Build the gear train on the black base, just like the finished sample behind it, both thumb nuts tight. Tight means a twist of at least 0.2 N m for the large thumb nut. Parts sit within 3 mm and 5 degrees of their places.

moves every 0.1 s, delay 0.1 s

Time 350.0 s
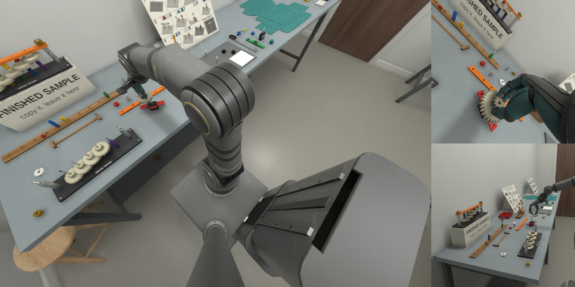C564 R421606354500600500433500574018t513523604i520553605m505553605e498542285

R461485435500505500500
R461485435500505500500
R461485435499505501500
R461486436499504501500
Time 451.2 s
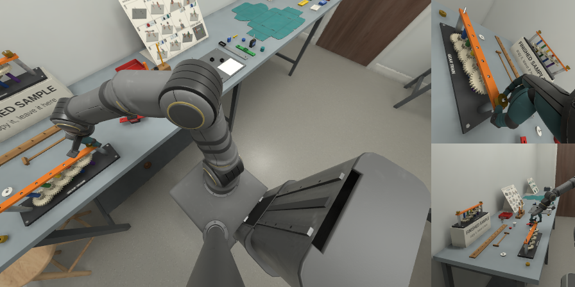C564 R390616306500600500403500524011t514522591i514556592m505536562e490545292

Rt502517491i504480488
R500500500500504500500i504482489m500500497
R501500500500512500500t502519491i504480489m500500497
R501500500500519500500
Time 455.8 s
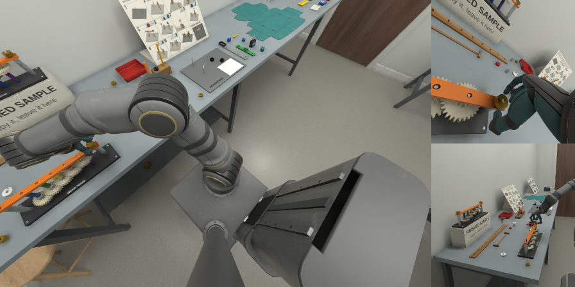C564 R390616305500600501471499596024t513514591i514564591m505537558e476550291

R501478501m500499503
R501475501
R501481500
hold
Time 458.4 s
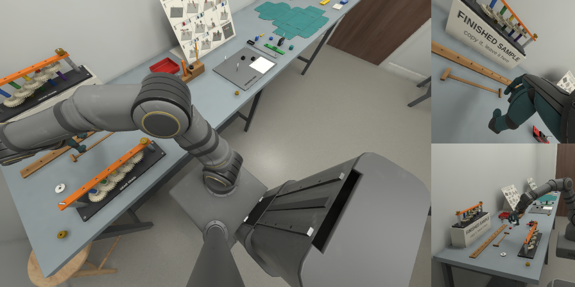C563 R392607307500600501471499596023t514515591i513564591m505536562e480547292

hold
R502489510
R504482521500499500500
R508485540500498500500
R511496557500497500500
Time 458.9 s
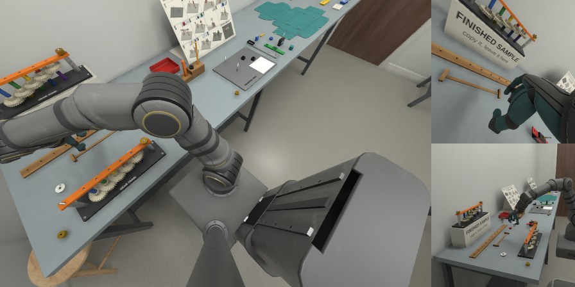C564 R392606305500600501470499595023t514515591i513564591m505536562e480548288

R514506569500497500500
R515512575500497500500
R516513576500497500500
R516514577500497500500
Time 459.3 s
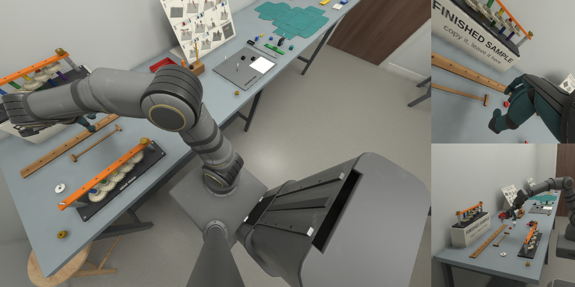C564 R395607325500600501467500594023t514515591i513564591m505536562e484547292

R516515577500497500500
R516515577500497501500
R516515577500497501500
R516515577500497501500
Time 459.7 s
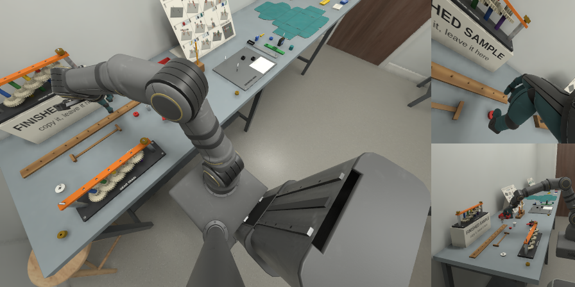C564 R399611345501600500464500593023t514515591i513564591m505536562e484548296

R516514577500497500500
R515515577500497500500
R516515577501497500500
R515515577501497501500
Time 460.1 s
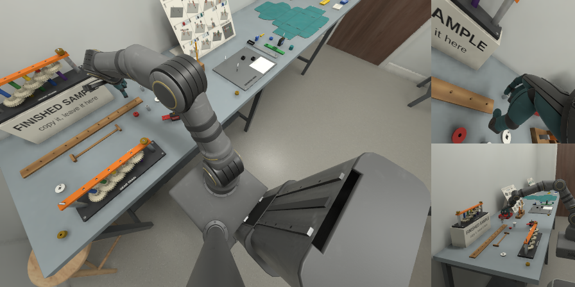C564 R404616368501600500461501592023t514515591i513564591m505536562e482552306

R516515577501497501500e498532545
R515516575500497501500
R514523567
R512529554500498501500
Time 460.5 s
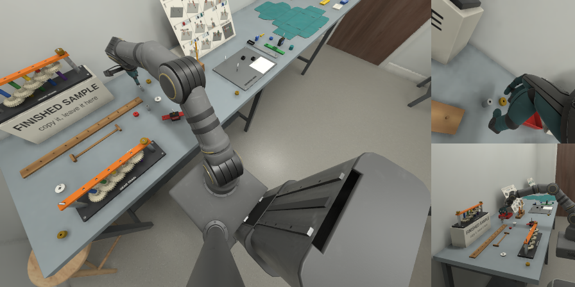C564 R409621394500600499457501590023t514515591i513564591m505536562e480565322

R508528535
R504522519501499500500
R502513508
hold
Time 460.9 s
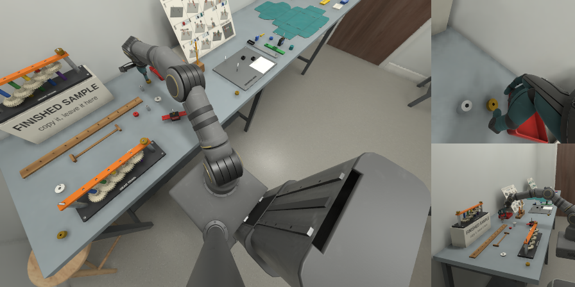C564 R411629405500600499456501590023t514515591i513564591m505536562e480571327

hold
hold
hold
hold
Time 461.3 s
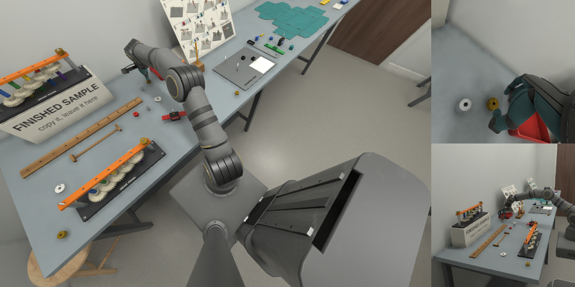C564 R411630406500600500456500590023t514515591i513564591m505536562e479572328

hold
hold
R500500499
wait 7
R499513501
R499524502
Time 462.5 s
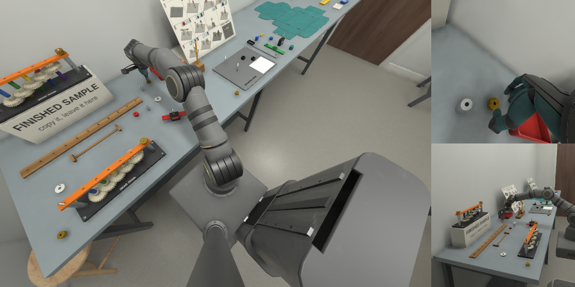C564 R411630405500600500456500590023t514515591i513564591m505536562e479572328

R499525502
hold
R500507500
hold
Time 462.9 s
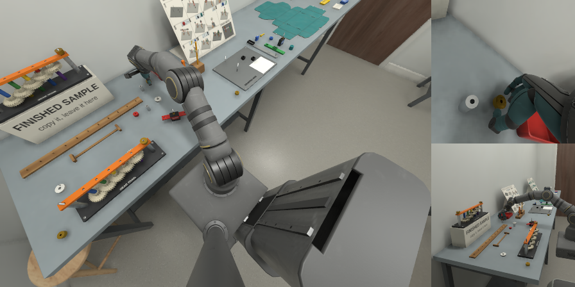C564 R411637406500600500456500590023t514515591i513564591m505536562e478574329

hold
hold
Rt500502500i500497500
Rt500505500i500495500
hold
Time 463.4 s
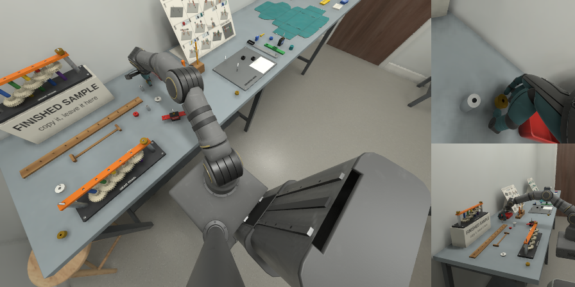C564 R411637406500600500456500590021t514516591i514562591m505536562e478574329

Ri501495500
Rt501502500i501495500
Rt501502500i501495500
Rt500502500i500495500
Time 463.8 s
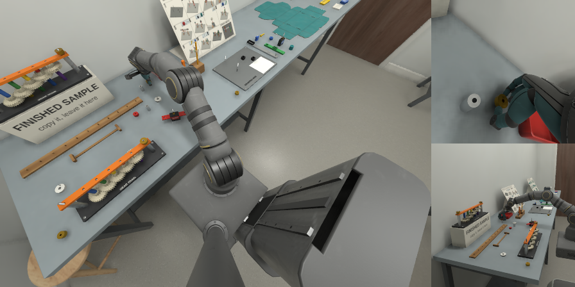C564 R411637406500600500456500590014t514520591i515556592m505536562e478574329

Rt500500499i500499500
Rt500501499i500498499
Rt500504498i501496498m500500498
R500499500t500505498i501495497m500500497
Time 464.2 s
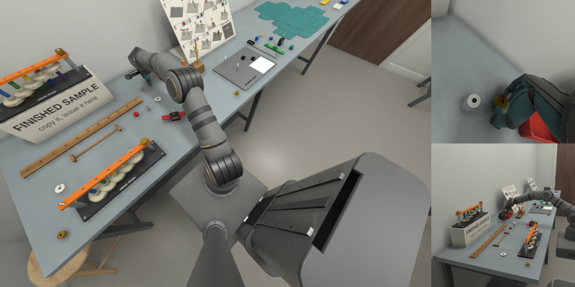C564 R411637406500600500456500590013t514520590i515555592m505536562e478574329

R500494500
R500486499500499501500t500505498i501493497m500500497
R499471491500498501500t500505499m500500497
R497459480500497500500i501492497
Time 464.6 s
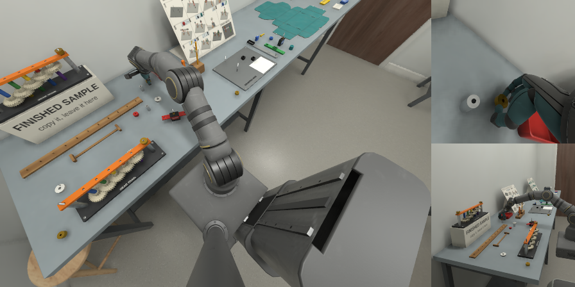C564 R411635406500600500456500590011t515522590i514555591m505536558e479572328

R495459461500496500500m500500497
R492467444500495500500
R490477432500494500500
R489484426499494500500m500501498
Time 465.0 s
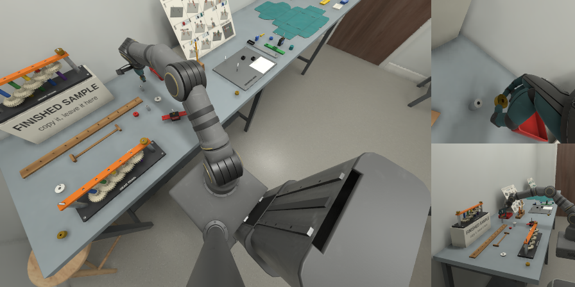C564 R409625397499600500452499588011t515522591i514555592m505537555e481564322

R489487424499494499500
R490488423499495499500
R489488423499495499500
R489488423499495500500
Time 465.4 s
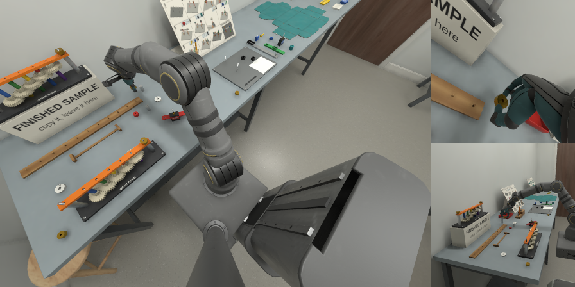C564 R405620371500600500447499585011t515522591i514555592m505538553e485552306

R489488423499494500500
R489488423499494500500
R489488423499494500500
R489488424500495500500
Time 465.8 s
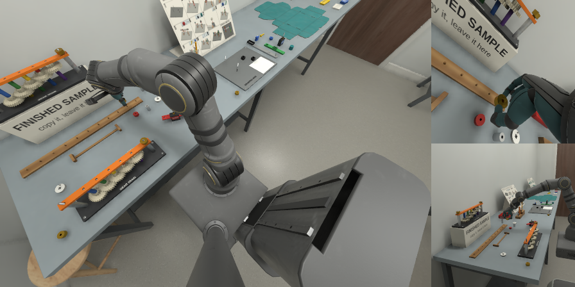C564 R402616348499600500442500581011t515522591i514555592m505538553e489547295

R489488424500495500500
R489488424500494500500
R489488424499494499500
R489488424499494499500
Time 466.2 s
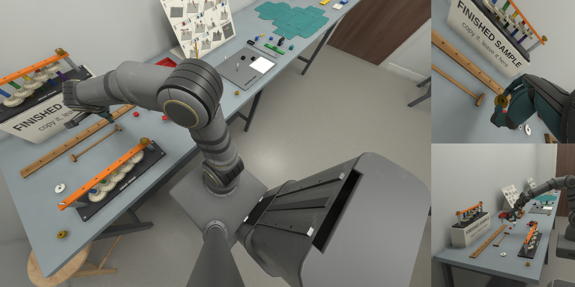C564 R398613324499600500437499578011t515522591i514555592m505538553e491544288

R489488425499495499500
R489488424500495500500
R489488424500495500500
R489488424500494500500
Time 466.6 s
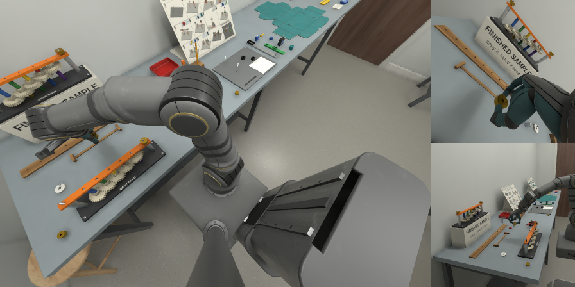C563 R396607306500600500433500575011t515522591i514555592m505538553e492543288

R489488425499494500500e484504499
R489488424499494500500e479506500
R490488425499494500500
R490490426499494500500
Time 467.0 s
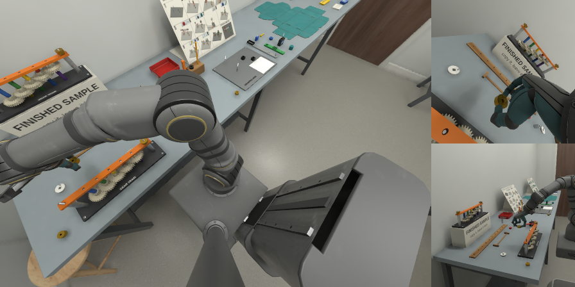C563 R393604282500600500429500570011t515522591i514555592m505538553e487544288

R491499434500495500500
R492510445500495500500
R495516463
R497516480
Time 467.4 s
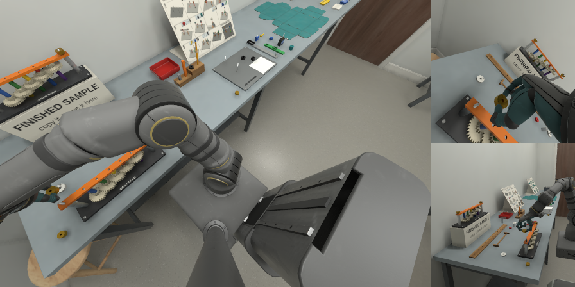C563 R390604262500600500425500566011t515522591i514555592m505538553e478548286

hold
R500505499
hold
hold
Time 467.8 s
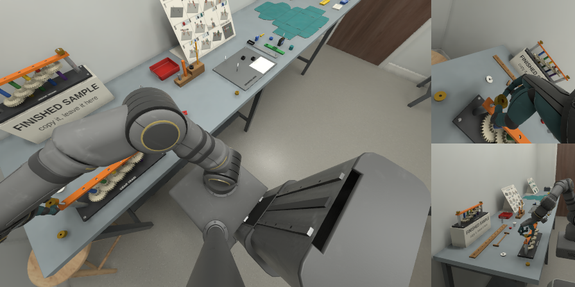C563 R389607259500600500424500566011t515522591i514555592m505538553e476548286

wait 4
R501499502
hold
hold
hold
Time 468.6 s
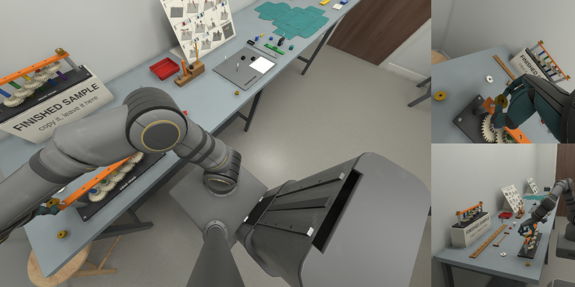C563 R389608259500600500424500565011t515522591i514555592m505538553e477548286

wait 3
R500500501500500501500
R499501501500500502500
R499503501501500503500
R500505501
R500506501
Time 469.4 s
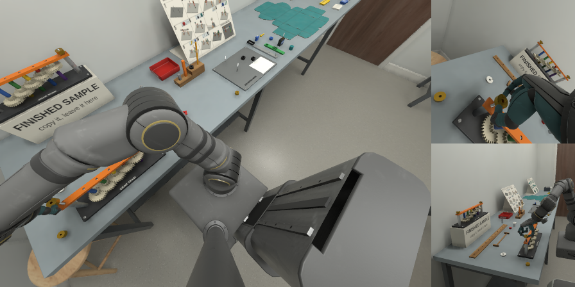C563 R389608259498600501424498565011t515522591i514555592m505538553e477548285

R500506501t499505498m500500499
R500506501
R501507501
R501507501
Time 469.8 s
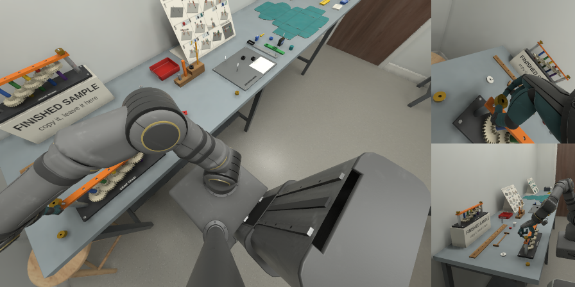C563 R389610259497600501424497565011t514522591i514555592m505538553e476548285

R501507502
R500506502
hold
hold
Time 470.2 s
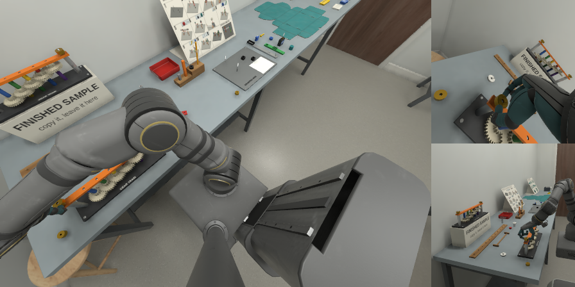C563 R389613259497600501424497565011t514522591i514555592m505538552e476549285

hold
Rt499504498i501494497
Rt500501499i501498499
Rt500499500i500501500
Rt500498500
Rt499498500i499502500
Rt499497500i499503500
hold
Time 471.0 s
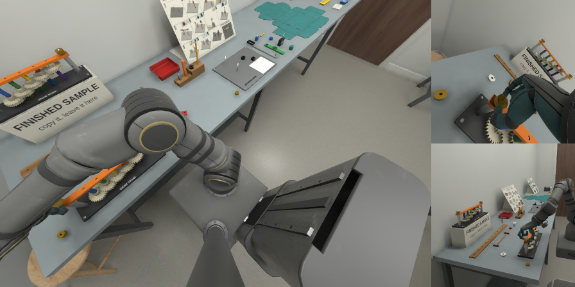C563 R389613259497600501424497565014t514520591i514556592m505538552e476549285

Rt500498500i500502500
R501499499t501500500i500502500m500499502
R502499488499499499500t500501500i500501500m500499506
R504500480499498499500m500498506
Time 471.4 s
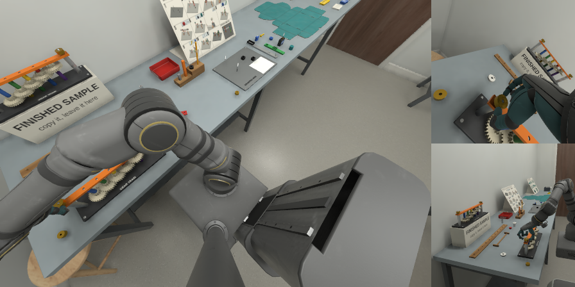C563 R389613259497600501424497565017t514518591i514559592m505537553e476549285

R504500490499497498500m500499506
R506500506499496498500m500500504
R514499516499495498500i500496499m500501503
R520499519500494499500
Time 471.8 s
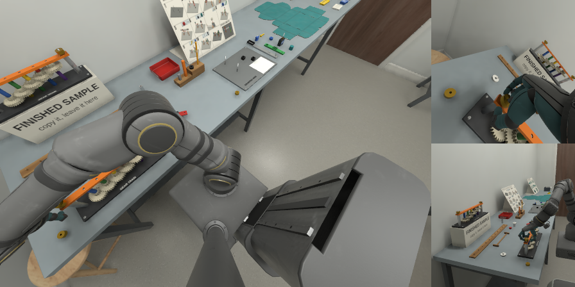C564 R389615251499600500422499563018t514519591i514563593m505536560e474551280

R507499522500494500500i500495498
R490500522500493500500
R482500510500493500500
R484500494500493500500i500500501
